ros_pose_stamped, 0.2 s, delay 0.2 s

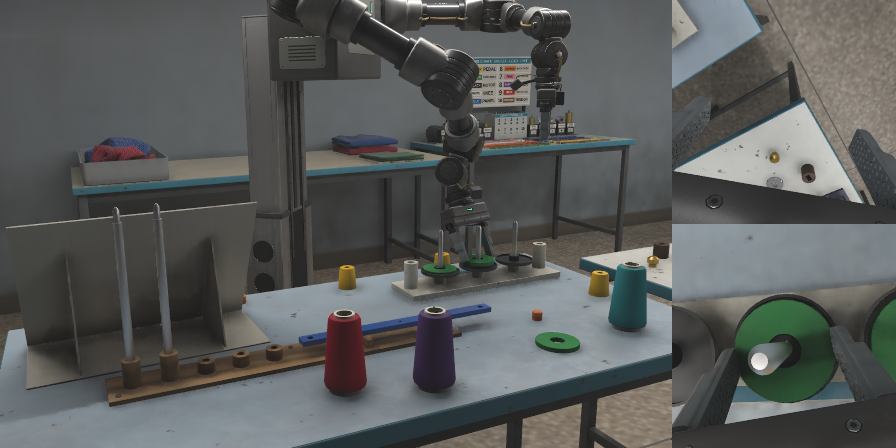R 446 -96 70, 36 -28 -89, -63 -78 0, 71. L 573 263 328, 0 0 -100, 0 100 0, 110. Camera 649 -1589 485, -34 91 -22, 94 35 -2
right_pose: {position: {x: 0.4465, y: -0.0955, z: 0.0696}, orientation: {x: 0.916, y: -0.324, z: 0.221, w: 0.077}}
right_gripper: {position: 0.0712}
left_pose: {position: {x: 0.5730, y: 0.2631, z: 0.3277}, orientation: {x: 0.000, y: -1.000, z: 0.000, w: 0.000}}
left_gripper: {position: 0.1100}

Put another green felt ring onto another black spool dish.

right_pose: {position: {x: 0.4477, y: -0.0958, z: 0.0648}, orientation: {x: 0.917, y: -0.324, z: 0.221, w: 0.076}}
right_gripper: {position: 0.0677}
left_pose: {position: {x: 0.5729, y: 0.2629, z: 0.3278}, orientation: {x: 0.001, y: -1.000, z: 0.000, w: 0.000}}
